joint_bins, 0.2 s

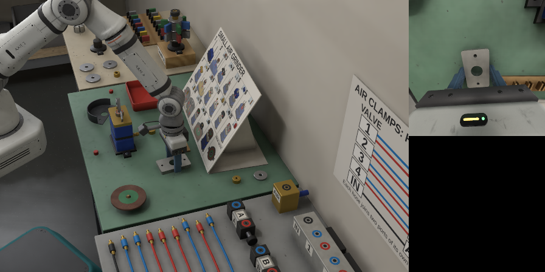R joints 55 45 101 0 34 -30, 373 -450 15, 0 -1 -100, 42 91 -1, 56. Torso joints 544. Base. Camera -528 -1378 1128, 59 52 -62, 67 -74 1

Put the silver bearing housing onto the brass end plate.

128 126 128 128 130 128 100 128 128 128 128
